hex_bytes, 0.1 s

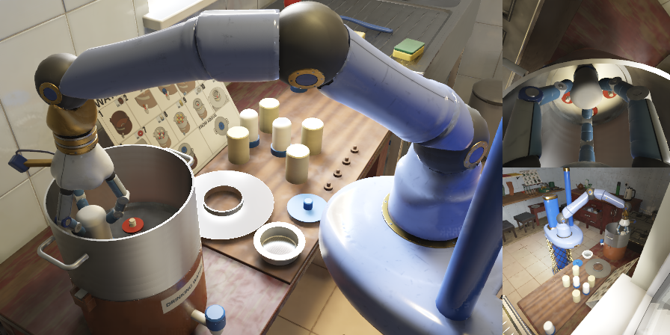R -270 558 579, -7 100 0, 41 3 91, 44, tips 0 -31 146, 28 14 147, -24 15 146. Base. Camera 805, -1 62 79, 100 1 0

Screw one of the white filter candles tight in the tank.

8008008007FD804862D16800800800800800800800800800800800800
